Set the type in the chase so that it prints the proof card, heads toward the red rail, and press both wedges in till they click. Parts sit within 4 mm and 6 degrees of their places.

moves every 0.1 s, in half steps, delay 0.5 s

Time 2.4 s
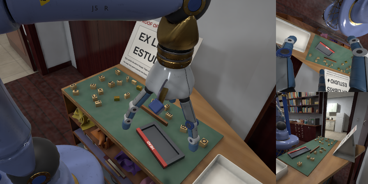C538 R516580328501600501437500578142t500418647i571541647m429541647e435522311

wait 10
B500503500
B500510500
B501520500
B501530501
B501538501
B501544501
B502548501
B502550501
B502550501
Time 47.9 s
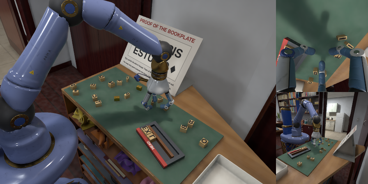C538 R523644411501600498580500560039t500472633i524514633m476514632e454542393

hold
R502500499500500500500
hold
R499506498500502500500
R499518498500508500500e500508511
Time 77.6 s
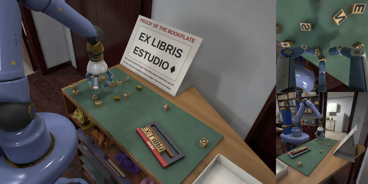C538 R457644440500600496585497448039t500472632i524514633m476514633e413530396

hold
hold
R500512500501496502500
R501526502501494502500
R503526501500496500500
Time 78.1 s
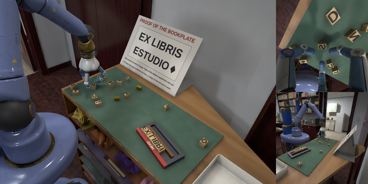C538 R448647451500600499580499441039t500472632i524514633m476514633e408534402

R502518499t500503500i498499500m502498500
R499510498t500505500i496497500m504497500
R500506500m504497500
R500502500t500503500i496498500m505498500
Rt500503500i495498500m504498500
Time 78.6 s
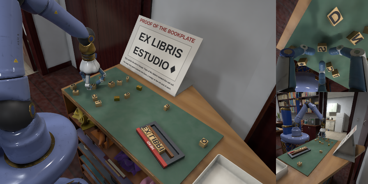C538 R448651451499600499582500443039t500472632i524514633m476514633e409535404

Ri496498500
Rt500499500i499499499m501499499
Rt500501499i496497497m503498498
Rt500503497i494495495m505497496
R500496500t500505497i494495496m506497496
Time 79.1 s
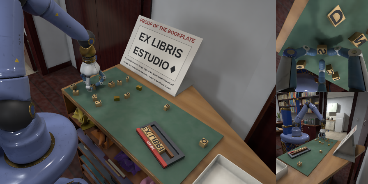C538 R448653451500600499582500443029t500477632i520511633m481511633e409536405

R500488500t500506497i493494496m505497497
R501478497
R506468493500498500500t500507497i495492497m502499500
R513458485500496500500i497492497
R530456463500492500500
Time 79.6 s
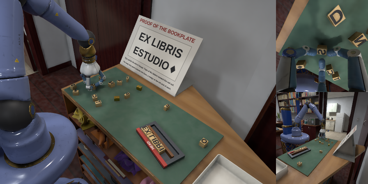C538 R448653451500600499582500443024t500477632i517512632m486508630e409536405

R548460440500488500500
R568474416498484501500t500505497i498491497m499501501
R581488401498480501500t500504497i499492497m498501501e531484460
R585496395498480501500t500504498i499493498m497501502
R584498393497480499500t500504498i499494498
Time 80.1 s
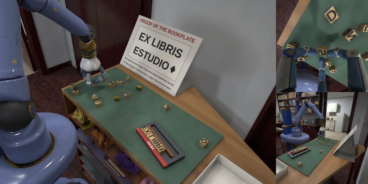C538 R450645449500600500583500445020t500477633i516513632m490506628e409533400

R584500393499478498500
R585502395499478498500i497494497
R588500396497480499500t500505497
R588498398497480499500m501500499
R585500400499478498500
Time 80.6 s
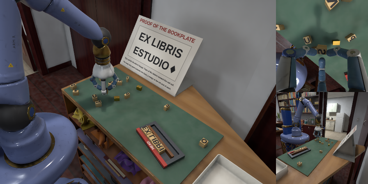C538 R469640425499600500591501459022t500477633i518511633m488507630e417527388

R585500395499478498500t500506497i495493496m502499499
R584500393497480499500m502499499
R586498392497480499500i494492495e568524501
R586498392499478498500e572528495
R583500396499478498500
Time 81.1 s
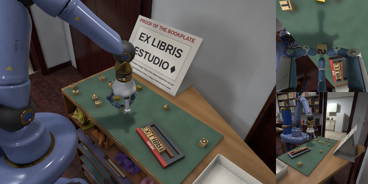C538 R492640397499600500597501478023t500477633i519511633m488507630e428527384

R577508403499482498500i495493496
R569516418499484498500t500505497i496493496m499500500
R552518440499488498500
R534516463499492498500m499501501
R516510482
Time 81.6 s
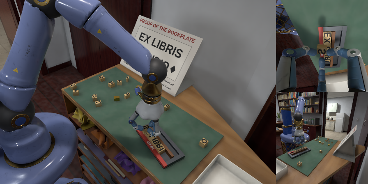C538 R515640369499600499600501497022t500477633i519511633m489506629e445533383

hold
hold
hold
hold
hold
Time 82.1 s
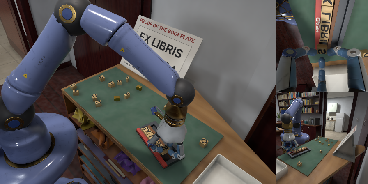C538 R529644351499600499600501509022t500477633i519511633m489506629e462541377

R499500503
hold
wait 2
R500508500497504499500
R499514498493510499500
R500516500
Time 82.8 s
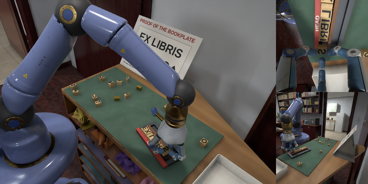C538 R529644351500600499600500509022t500477633i519511633m489507630e462541377

R501514502
R504510505
R503506507
R502508505
R499510503
R498512501
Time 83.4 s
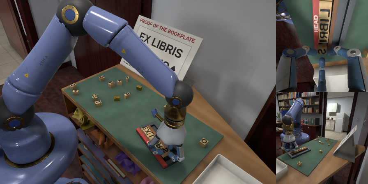C538 R529646352500600496600500504022t500477633i519511633m489507630e463542379

R496510502
R496508502
R496504502
hold
hold
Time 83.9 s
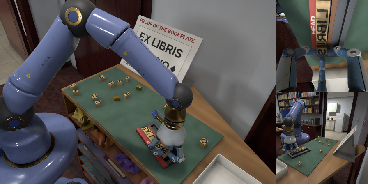C538 R529649353500600496600500504022t500477633i519511633m489507630e464543379

hold
R500500500t500502499i498496498
R500502500t500501500i499500500
R500500500t500499500i501501500m499501500
R500496500
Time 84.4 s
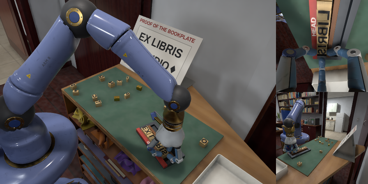C538 R528651353500600496600500504023t500477633i519511633m489507630e464544380

R500486500t500498500
R501476502t500495500i505502500m491505502
R497466508500502500500m489506502
R493464518500504500500m490505502
R483476540500506500500i502501499m494503501
R473492562500510500500
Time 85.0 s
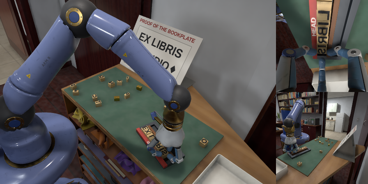C538 R528650353500600496600500504024t500476633i519512633m488507630e464544380

R462500589500514500500e460488539
R456502604501516502500t500501500e455490546
R450502611501516502500
R447502613503518501500
R446500611503518501500
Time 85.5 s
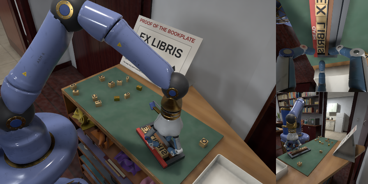C538 R526643359501600496600499501039t500471633i524514633m477513632e459540381

R449500614503518501500
R449500614503518501500
R449500614503516501500
R449498614502516499500e459508540
R452498610500518500500e459512542
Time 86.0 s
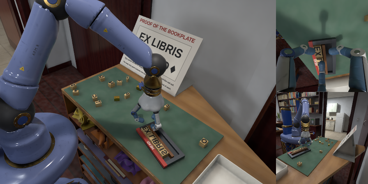C538 R513644388500600497599499485039t500472633i524514632m476514632e446537391

R452498610503518501500e465514539
R451498613503518501500
R448498615503518501500
R449498612502516499500
R452506604502514499500
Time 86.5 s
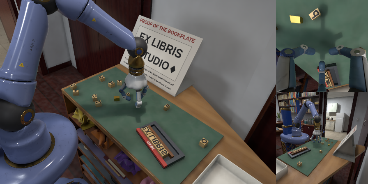C538 R500644418500600497595499470039t500472633i524514632m476514632e435537401

R458516588502514499500
R471518563503510501500
R484516542503506501500
R492510521
hold
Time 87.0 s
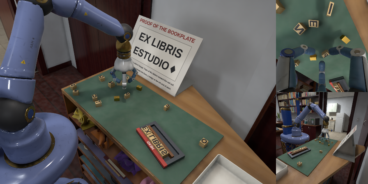C538 R486643448500600498589499455039t500472633i524514632m476514632e425542411

R500498500
hold
R502502499
R502514499
R504526498
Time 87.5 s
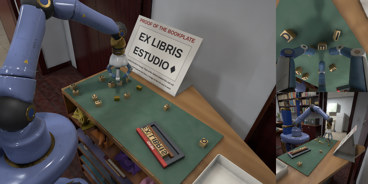C538 R480647461499600499586500449039t500472633i524514632m476514632e422548419

R501526497500498500500
R501518497t500503500i498499500m502499500
R500510500t500505500i496498500m504498500
Rt500505500i496498500
Rt500504500i496498500m504498500
R499500498t500503500i496498500m504498500
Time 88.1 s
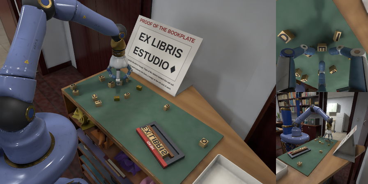C538 R481650461499600499586500449039t500472633i524514632m476514632e423549419

Rt500503500i496498500m504498500
Rt500499499i498499499m501499499
Rt500501498i496497497m502498498
R500498500t500504496i494495495m504497496
R500494500m505497497
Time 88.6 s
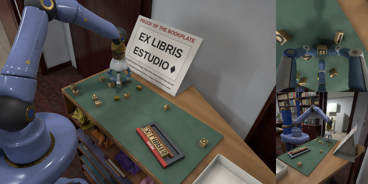C538 R481653460499600499586500450030t500478633i521512632m480512632e424550420

R500486500t500506497i494494496m505498498
R499478498i495493497
R504468494i495492497
R511458484500498500500e494484485
R523452464500492500500
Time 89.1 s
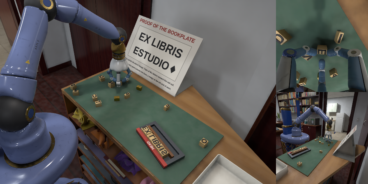C538 R481653460499600499586500450026t500477632i518512632m484509630e424549420

R534456444500486500500
R548474420500480500500
R555492406498476501500i496491495
R559502400498476501500
R560504397498476501500
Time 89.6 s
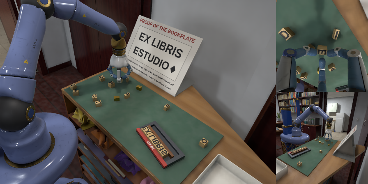C538 R482646459499600499587500450022t500478633i517513632m489507628e423546417

R557500396500476500500
R555496395499476498500
R554496393499476498500e534494468
R557496396498476501500
R557498396498476501500
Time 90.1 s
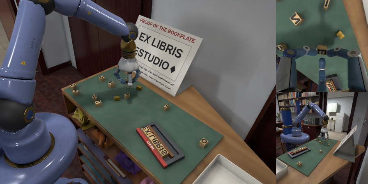C538 R494640438499600499594500467022t500478633i517512632m489507628e430540407

R555502397500476500500i496490496
R549508408499478498500
R541512425499480498500
R531516445497486499500
R521518463498492501500
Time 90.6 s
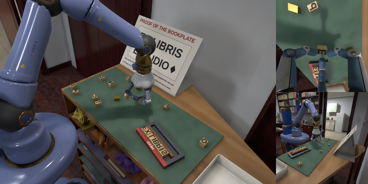C538 R509640410500600499599500489022t500478633i517512632m489507628e440537398

R512512482500496500500
hold
R499500498499500498500
hold
hold
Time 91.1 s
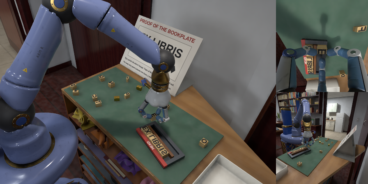C538 R521642388500600499600500507022t500477633i519511633m489507628e451539391

R497506499498506496500
R497514497497510493500
R497516499
R496514500497502497500
R490510498
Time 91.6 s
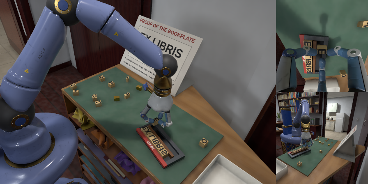C538 R523644385500600499600500509022t500477633i519511633m489507628e453540390

R485504496
R491504495
R497510499
R498514501
R498512501t500505498i495492495m499500501
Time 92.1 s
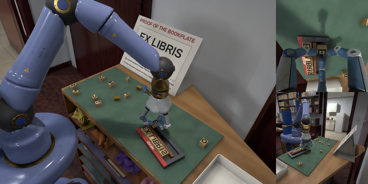C538 R522647385503600497600497505022t500477633i519511633m489507628e452540392

R499508503
hold
hold
hold
R500502500t500503499i498496498
